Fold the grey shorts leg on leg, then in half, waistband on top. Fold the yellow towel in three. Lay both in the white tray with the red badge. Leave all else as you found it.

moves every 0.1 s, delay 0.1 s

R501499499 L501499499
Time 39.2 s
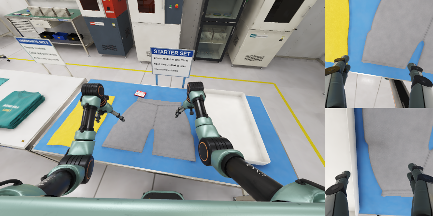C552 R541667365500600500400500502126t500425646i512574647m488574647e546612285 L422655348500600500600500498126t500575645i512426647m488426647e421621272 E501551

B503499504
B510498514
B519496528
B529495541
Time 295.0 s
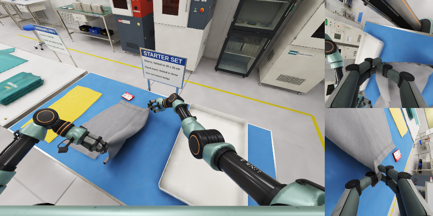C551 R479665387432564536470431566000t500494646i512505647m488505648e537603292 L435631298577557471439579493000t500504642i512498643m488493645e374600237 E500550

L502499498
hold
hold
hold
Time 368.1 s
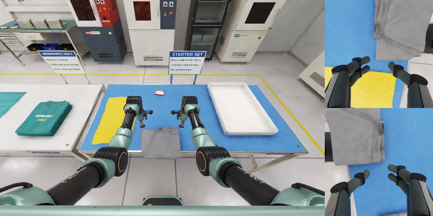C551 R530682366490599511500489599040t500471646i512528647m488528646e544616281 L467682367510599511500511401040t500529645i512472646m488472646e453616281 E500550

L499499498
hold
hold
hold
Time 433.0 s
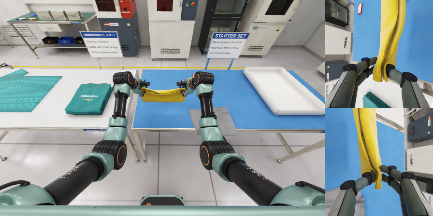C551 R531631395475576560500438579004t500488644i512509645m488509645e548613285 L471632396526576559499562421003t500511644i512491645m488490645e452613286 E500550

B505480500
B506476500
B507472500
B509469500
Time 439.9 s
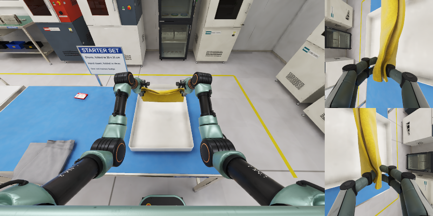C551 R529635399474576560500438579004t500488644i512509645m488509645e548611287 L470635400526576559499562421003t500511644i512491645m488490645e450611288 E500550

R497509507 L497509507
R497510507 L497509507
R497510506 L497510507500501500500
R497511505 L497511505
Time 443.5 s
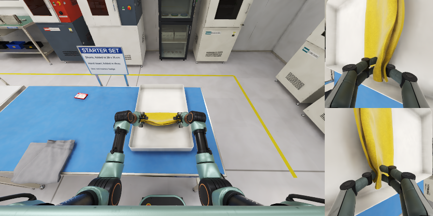C551 R527677365473582550501448586003t500488644i512509645m488509645e544629256 L467677366528582549499552414003t500511645i512491645m488490645e448630257 E500550

R500507486498500501500 L500507486498500499500
R500507486 L500507486498500499500
R501506488499500500500 L499506488
R500507488 L500507488499501500500
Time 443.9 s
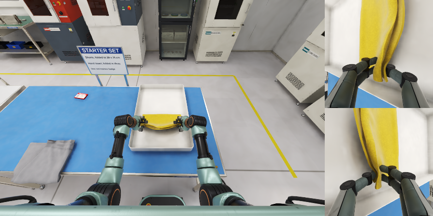C551 R527681360472583548501450587003t500488644i512509645m488509645e544630252 L467681360529583547499550413003t500511645i512491645m488490645e448631253 E500550

R500506489499500501500 L500506489498501500500
R500505489498500501500 L500505489
R501505490 L500505489
R500505490499499500500 L500505490499500499500
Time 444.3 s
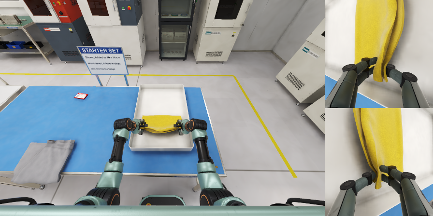C551 R527683355472584546501452588003t500488644i512509645m488509645e545631248 L467683356529584546498548412003t500511645i512491645m488491645e448632249 E500550

R500505491 L500505491
R500504492499500500500 L499504492499500500500
R500502495 L500502495499500500500
hold
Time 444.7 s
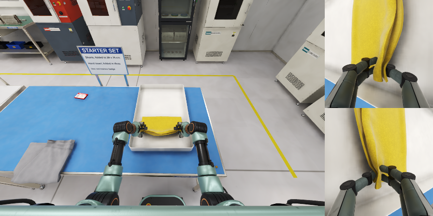C551 R527685352472584545501453588003t500488644i512509645m488509645e544632246 L467685353530584545499547412003t500511645i512491645m488491645e448632247 E500550

hold
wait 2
R500499498 L500499499
R500501497 L500501497
R500502496 L500502496
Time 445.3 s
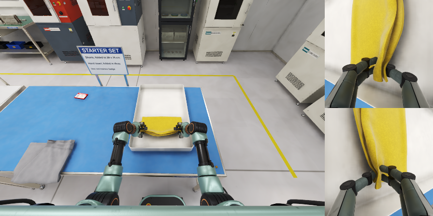C551 R527686352472585545501453588003t500488644i512509645m488509645e544632246 L467686353530585544499547412003t500511645i512491645m488491645e448632247 E500550

R500503495 L500503495
R500503495 L500503495
R500503495 L500503495
R500503495500500501500 L500503495
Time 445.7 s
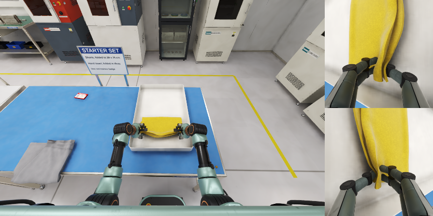C551 R527687351472585545501453588003t500488644i512509645m488509645e544632244 L467687351530585544499547412003t500511645i512491645m488491645e448632246 E500550

R500503495 L500503495
R500502496 L500502496
R500501497 L500501497
hold
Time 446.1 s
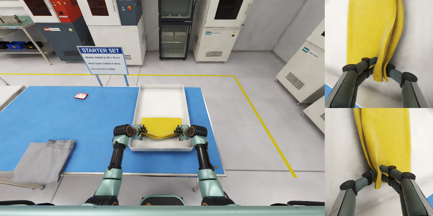C551 R526689349471584545501453588003t500488644i512509645m488509645e545632243 L467689350530585544499547412003t500511645i512491645m488491645e448633244 E500550

hold
hold
R500499498t500517492i500488495m500488495 Lt500485492i500510496m500510496
R500498498t500512494i500492497m500492497 L500498498t500496497i500501499m500501499
R500498498500500499500t500502499i500501500m500501500 Lt500505500i500493501m500494501
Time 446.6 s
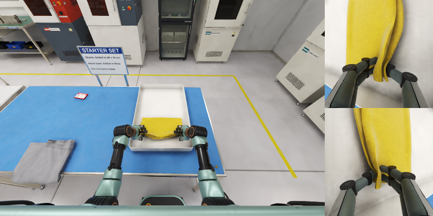C551 R526689349471584545501453588004t500488645i512509645m488509645e545632243 L467689350530585544499547412004t500512645i512491645m488490645e448633244 E500550

R500498498t500493500i500509501m500509501 L500498498t500509501i500489502m500490502
R500498498t500494501 L500498498
R500497498t500488501i500514501m500514501 L500498498t500511501i500489501m500489501
Ri500509501m500509501 L500498498501499500500t500506500i500494500m500494500
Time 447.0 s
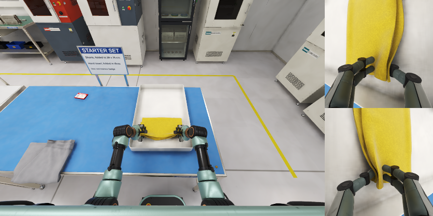C551 R526688348472585545501453588020t500481645i512518646m488518646e544632242 L467688349530585544499547412024t500521646i512480647m488480647e448633244 E500550

Rt500495500i500505500m500505500 Lt500503500
Ri500501500m500501500
hold
hold
R500499496500499502500 L500498496500502498500
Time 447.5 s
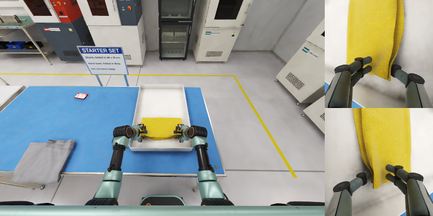C551 R526688348472585545501453588030t500476645i512523646m488523646e544632242 L467688349529584545500547412031t500524646i512477647m488477647e448633243 E500550

R501499492500498503500 L500498492500503497500
R501498489500498503500 L500498489500502497500
R500497488500498504500 L500497489499502496500
R500495488499498504500 L500495488499502496500
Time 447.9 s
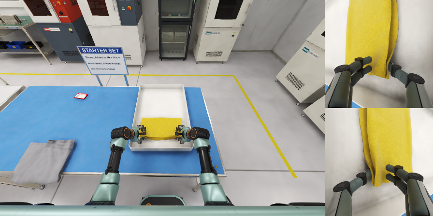C551 R526688344466583544501453588030t500476645i512523646m488523646e546633239 L467688345535583543499547412031t500524646i512477647m488477647e445633240 E500550

R501493489499498503500 L499493489499502497500
R501491492499499503500 L499491492499502497500
R500488495 L500488495
R500485497500499502500 L500486496500501498500
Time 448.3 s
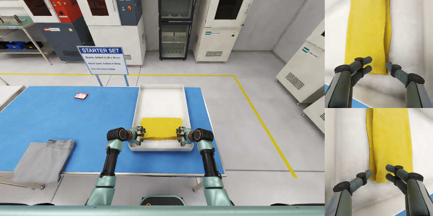C551 R527684341462582542501455589030t500476645i512523646m488523646e548633236 L466684342539582541498546411031t500524646i512477647m488477647e443634238 E500550

R500484497501499502500 L500483497
R500483498 L499482498501500499500
R500482498501499501500 L500482498501500499500
R500482499501499501500 L500483499501501499500
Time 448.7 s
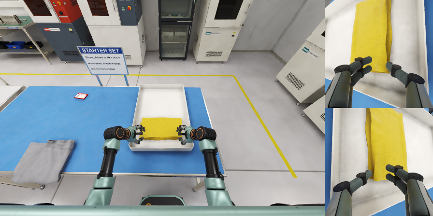C551 R526677340460581543501453589030t500476645i512523646m488523646e548633236 L466677341541581542499547412031t500524646i512477647m488477647e442634237 E500550

R501484499501499501500 L500484499501501499500
R500484499501499501500 L500484499501501499500
R500484499501500501500 L500484499501501499500
R500485499501500501500 L500485500501500499500
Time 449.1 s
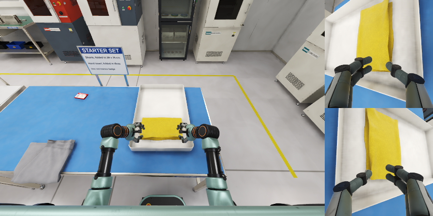C551 R526670340458580544501452588030t500476645i512523646m488523646e549633236 L466670341543580543498548412031t500524646i512477647m488477647e441634237 E500550

R500487499501499501500 L500487499501500499500
R500487500502499501500 L500487499501501499500
R500488500 L500488499501501499500
R500490499 L500489500501500499500
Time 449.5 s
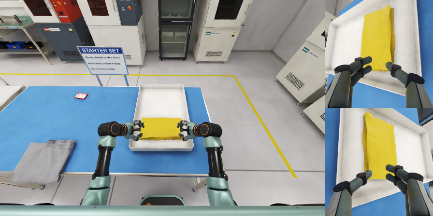C551 R526665340457578545501450587030t500476645i512523646m488523646e549633236 L466665341544578543498549413031t500524646i512477647m488477647e440634237 E500550

R500491499500500501500 L500491500501500499500
L500495500
R501498500
L500498499
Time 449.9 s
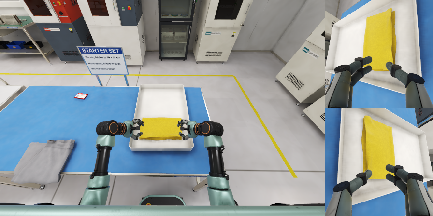C551 R526663341456578545501451587030t500476645i512523646m488523646e549633236 L466663341545578544499550413031t500524646i512477647m488477647e440634238 E500550

hold
hold
B499503500
B497508500
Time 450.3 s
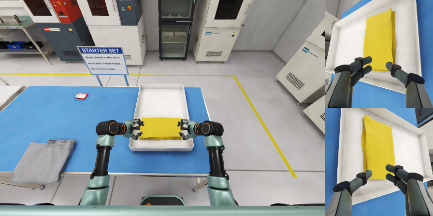C551 R526663341456578545501451587030t500476645i512523646m488523646e549633236 L466662341545578544499550413031t500524646i512477647m488477647e439634238 E500550

B494514500
B491519500
B488524500
R498498498 B486530501
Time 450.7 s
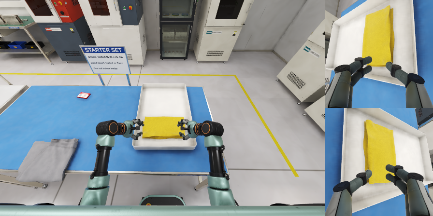C551 R526663340456578545501451587030t500476645i512523646m488523646e549633236 L466662341545578544499550413031t500524646i512477647m488477647e439634237 E500550

B484534501
B482539500
B480544500
B478548501
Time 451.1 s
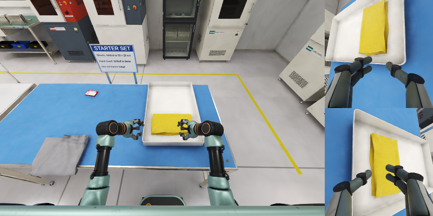C551 R526663340456578545501451587030t500476645i512523646m488523646e548633236 L466662341545578544499550413031t500524646i512477647m488477647e439634237 E500550

B477551501
B474555501
B473557501
B472561501
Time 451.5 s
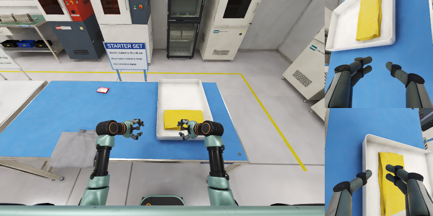C551 R526663340456578545501451587030t500476645i512523646m488523646e552633237 L466662341545578544499550413031t500524646i512477647m488477647e443634239 E500550

B471564500
B470565500
B470564501
R500499499 B470566501
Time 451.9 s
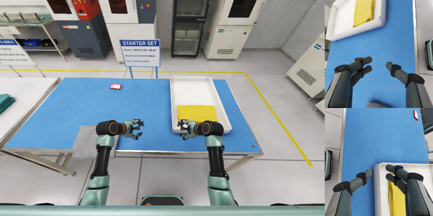C551 R527663341456578545501450587030t500476645i512523646m488523646e553633238 L467662341545578544499550413031t500524646i512477647m488477647e444634239 E500550

B469567501
B470566501
B470565501
B470564501
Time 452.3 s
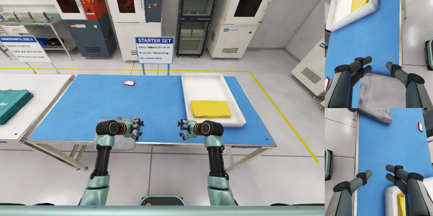C551 R527663341456578545501450587030t500476645i512523646m488523646e550633236 L466662341545578544499550413031t500524646i512477647m488477647e440634238 E500550

B471563501
B472560500
B473558500
B474556501
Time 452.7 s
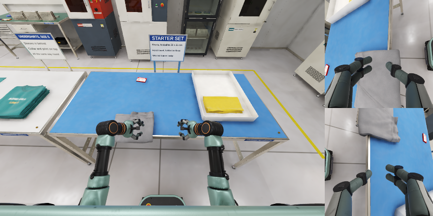C551 R527663341457578545501451587030t500476645i512523646m488523646e550633237 L467662341545578544499550413031t500524646i512477647m488477647e440634238 E500550

B476553501
B477550501
B479547501
B481542500
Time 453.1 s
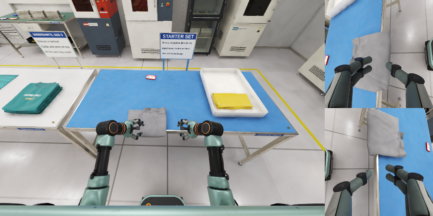C551 R527663341456578545501451587030t500476645i512523646m488523646e552633238 L466662341545578544499550413031t500524646i512477647m488477647e443634239 E500550

B483536500
B485532500
B487528500
B490523500
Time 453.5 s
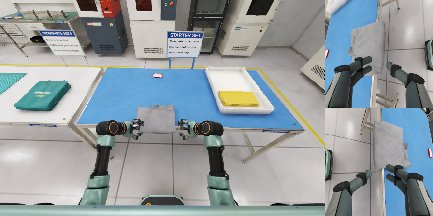C550 R527663341457578545501450587030t500476645i512523646m488523646e550633237 L467662341545578544499550413031t500524646i512477647m488477647e440634238 E500550

B492517501
B495511501
hold
hold
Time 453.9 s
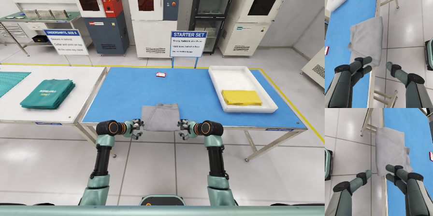C550 R527663341457578545501450587030t500476645i512523646m488523646e551633237 L467662342545578544499550413031t500524646i512477647m488477647e441634238 E500550

hold
hold
hold
hold
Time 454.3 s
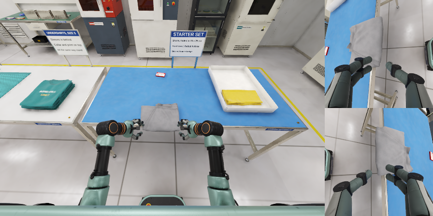C551 R526663341456578545501451587030t500476645i512523646m488523646e549633236 L466662341545578544499550413031t500524646i512477647m488477647e439634238 E500550

hold
hold
hold
R500503499502500500500t500497500i500503500m500503500 L502503499502500500500t500503500i500497500m500497500
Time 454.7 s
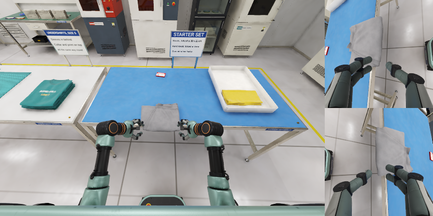C551 R526663341456578545501451587030t500476645i512523646m488523646e549633236 L466662341545578544499550413031t500524646i512477647m488477647e440634238 E500550

R499506498505500500500t500496500i500504500m500504500 L502507498505500500500t500504500i500496500m500496500
R499509498506500500500t500494500i500506500m500506500 L503509498506500500500t500506500i500494500m500494500
R499511498507500500500t500496500i500504500m500504500 L504511498507500500500t500503500i500497500m500497500
R499512499508501500500t500494500i500506500m500506500 L505512499508500500500t500506500i500494500m500494500
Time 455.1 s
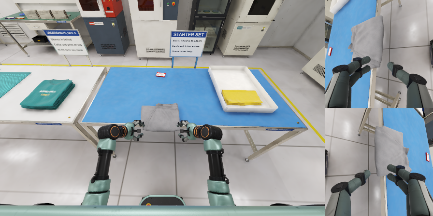C551 R526666341456575550501445583039t500471646i512528646m488527647e549633233 L467666341545574549499556417040t500529646i512472647m488472647e441634234 E500550

R499514499508501499500t500496500i500504500m500504500 L505514500508500500500t500504500i500496500m500497500
R499515499509501499500t500494500i500507500m500507500 L505515500509500500500t500507500i500493500m500493500
R498515500510501500500t500497500i500504500m500504500 L505516500510500501500t500503500i500497500m500497500
R498515500510501500500t500493500i500507500m500507500 L505515501510500501500t500507500i500493500m500493500
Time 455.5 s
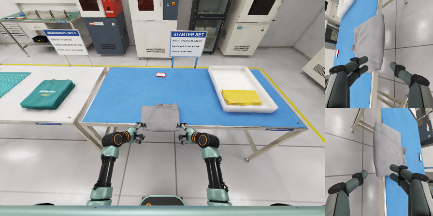C551 R525673341458567561502433574052t500465645i512534646m488534647e548633226 L470673342545567559498567426052t500535646i512466647m488466647e444633227 E500550

R499516500510501499500t500496500i500504500m500504500 L506516501510500500500t500503500i500496500m500496500
R499517501510501499500t500493500i500507500m500507500 L506517501510499500500t500507500i500492500m500492500
R498517501510501500500t500496500i500504500m500504500 L505517502510499500500t500503500i500497500m500496500
R498517501511501500500t500494500i500506500m500506500 L504516503510500501500t500506500i500494500m500494500
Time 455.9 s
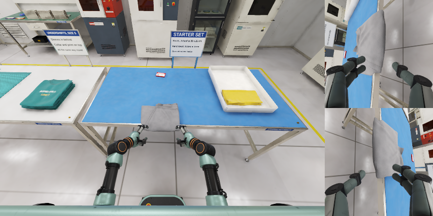C551 R525680342459557571502423564065t500459646i512540647m488540647e548632222 L472680344544557569499577437064t500541646i512460647m488460647e446633225 E500550

R499517502511501499500 L504517503511500501500i500497500
R499518504511502499500t500496500i500504500m500504500 L505518504511499501500t500505500i500495500m500495500
R499517507511502499500t500496500i500504500m500504500 L505518506511498501500
R499517508510502498500 L504517508511498501500t500504500i500496500m500496500
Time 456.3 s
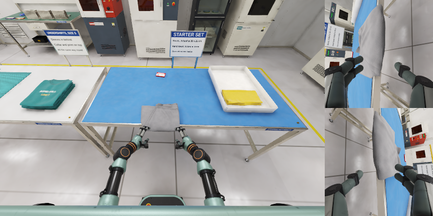C550 R524688345461545580502413550074t500454646i512545647m488545647e548633224 L474688346543546578498587450074t500546646i512456647m488455647e447633226 E500550

R500515508509502498500t500496500i500504500m500504500 L503515508509498501500t500504500i500496500m500496500
R500510509507502499500 L502511508506498501500i500496500
R500507509504501499500t500497500i500503500m500503500 L501506509504498501500t500503500i500496500m500497500
R500503510502501499500 L501503510
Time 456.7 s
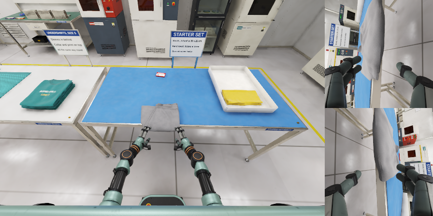C551 R524693349465538586501409541081t500450646i512548647m488548647e548633229 L475693350540538583499591459081t500550646i512451647m488452647e448633231 E500550

R500502511 L501502511501499500500
R500501512i500501500m500501500 L500501511500499500500
R500501511 L500500512
R500500511500501499500 L500500512
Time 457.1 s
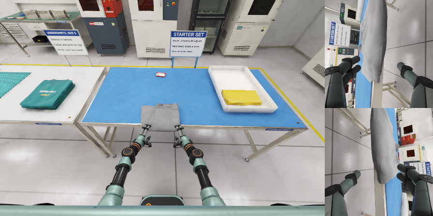C551 R524694354465537586501409540083t500449646i512549647m488549647e548633233 L475694355539538584499591459084t500551646i512450647m488451647e448633235 E500550

R500499511 L500500510
R500499509 L500499509
R500499507 L500499507500499501500
R500499504 L500499504
